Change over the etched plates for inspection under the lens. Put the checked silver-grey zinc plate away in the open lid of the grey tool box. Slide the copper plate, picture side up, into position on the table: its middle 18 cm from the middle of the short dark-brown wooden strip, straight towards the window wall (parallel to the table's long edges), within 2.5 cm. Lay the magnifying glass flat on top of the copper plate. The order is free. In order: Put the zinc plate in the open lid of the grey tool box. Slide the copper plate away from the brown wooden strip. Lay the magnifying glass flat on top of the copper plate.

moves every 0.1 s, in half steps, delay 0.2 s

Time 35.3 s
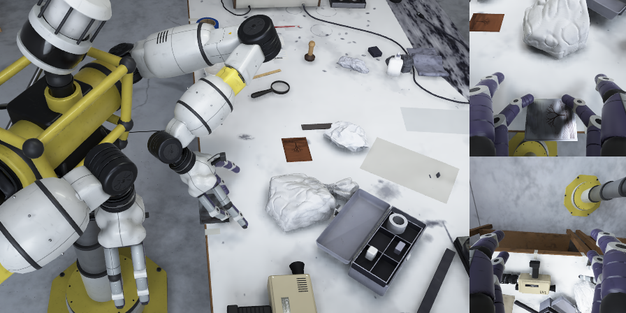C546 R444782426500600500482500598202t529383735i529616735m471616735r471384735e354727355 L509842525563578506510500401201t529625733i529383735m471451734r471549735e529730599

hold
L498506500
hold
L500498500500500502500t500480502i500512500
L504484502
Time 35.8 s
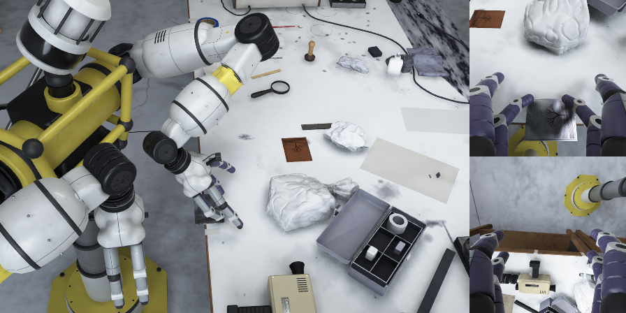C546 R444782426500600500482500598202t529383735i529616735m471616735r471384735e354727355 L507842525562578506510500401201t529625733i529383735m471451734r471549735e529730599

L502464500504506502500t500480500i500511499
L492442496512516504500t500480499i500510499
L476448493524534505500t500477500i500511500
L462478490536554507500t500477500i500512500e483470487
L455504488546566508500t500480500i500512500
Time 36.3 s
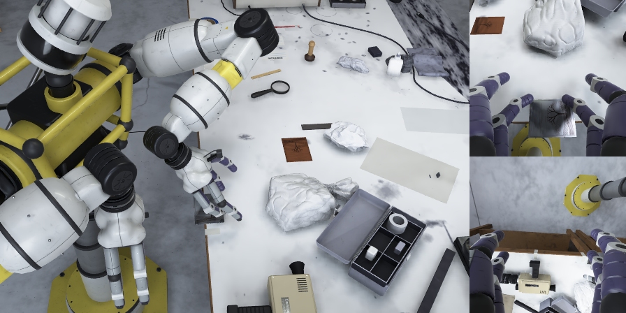C546 R444782426500600500482500598202t529383735i529616735m471616735r471384735e354727355 L506834525561579506502506400169t529595735i529400734m471451735r471550735e527724603

L451510486550572508500t500484500i500512500
L449510484548572510500t500488500i500512500
L449510486546570510500t500488500i500513500
L449512486549570512500t500488500i500512500
L451512486549568512500t500488500i500512500e486498463
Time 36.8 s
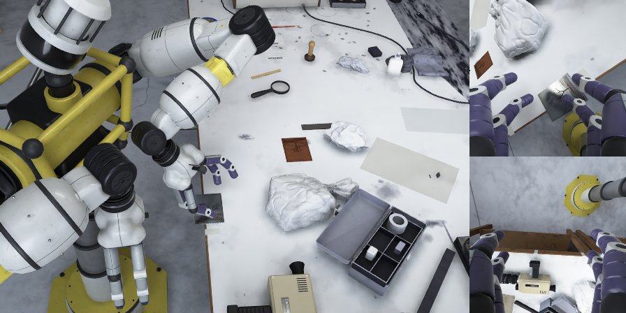C546 R444782426500600500482500598202t529383735i529616735m471616735r471384735e354727355 L494834521557582504445542428122t529566735i529418734m471451735r471550735e524721594

L455510486542562510500t500490500i500512500
L463508487534552509500t500495500i500512500
L476506491522534507500t500496500i500512500
L490504496510514504500i500512500
Li500512500
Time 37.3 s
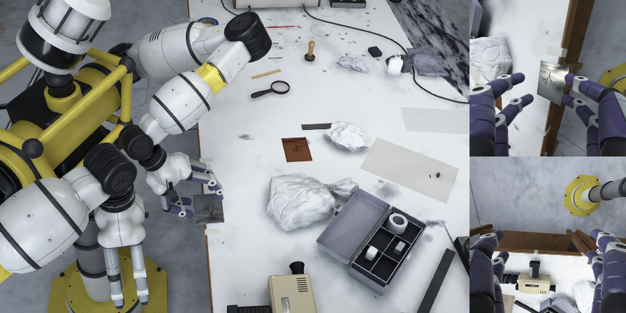C546 R444782426500600500482500598202t529383735i529616735m471616735r471384735e354727355 L482837518554584505416554488089t529551735i529436734m471451735r471550735e520721584

Lt500497499i500502500m500504499r500496499
Lt500500499i500505500m500499500r500501500
Lt500501500m500499500r500501500
hold
L498508500t500489500i500510500m500511500r500489500
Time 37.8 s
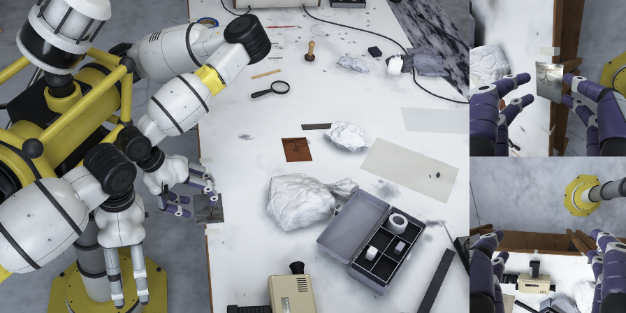C546 R444782426500600500482500598202t529383735i529616735m471616735r471384735e354727355 L482837518553585506416553492076t529548734i529446734m471452734r471548734e520722584

L496526498t500488500i500512500m500512500
L496542498i500512500
L494546496500498500500t500496499i500508498m500507498r500493498
L496544496t500499500i500503500m500501500r500498500
L500542500t500496499i500505499m500506499r500494499
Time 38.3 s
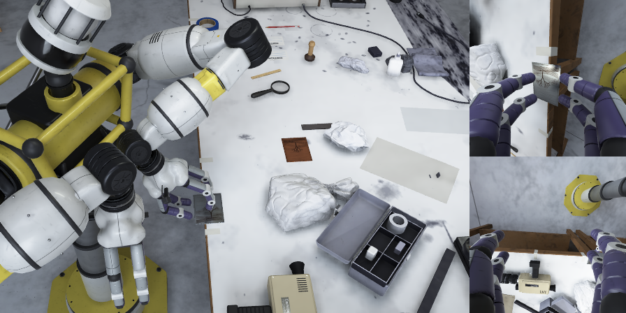C546 R444782426500600500482500598202t529383735i529616735m471616735r471384735e354727355 L481842518553585506416553491053t529539734i529460734m471461735r471539734e521725581

L508532502t500501501i500498501m500498501r500502501
L520516503t500497499i500504499m500505499r500496499
L526502503t500502501i500498501m500497501r500503501
L530498503e511494532
L530498505t500502501
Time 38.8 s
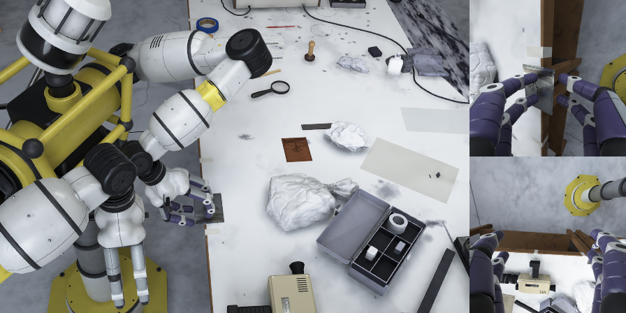C546 R444782426500600500482500598202t529383735i529616735m471616735r471384735e354727355 L484851517553585507416553490046t529536734i529464734m471465734r471535734e523730580

L528498503
L520498503
hold
hold
hold
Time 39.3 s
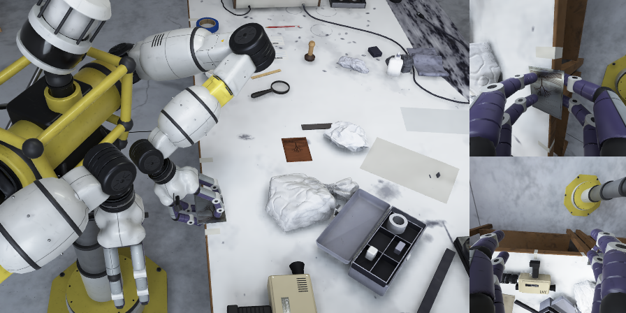C546 R444782426500600500482500598202t529383735i529616735m471616735r471384735e354727355 L490851518552585506416553490049t529538735i529463735m471463735r471537734e525730586

hold
L500490500t500499500i500505500m500505500r500495500
L498480500
L498474498i500505500m500505500r500495500
L498476500i500505500m500505500r500495500
